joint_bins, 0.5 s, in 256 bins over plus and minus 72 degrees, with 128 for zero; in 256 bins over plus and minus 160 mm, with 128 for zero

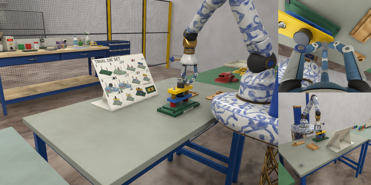R joints -55 26 -64 124 31 48 64, 416 4 153, -1 0 -100, -5 -100 0, 22, tips 0 -18 146, 15 12 147, -16 10 147. Torso joints 591. Base. Camera -200 1027 442, 66 -69 -30, -72 -70 1

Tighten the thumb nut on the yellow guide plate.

116 149 105 128 152 143 219 40 128 128 128 129 125 127 128 128 128 128 128 128 128
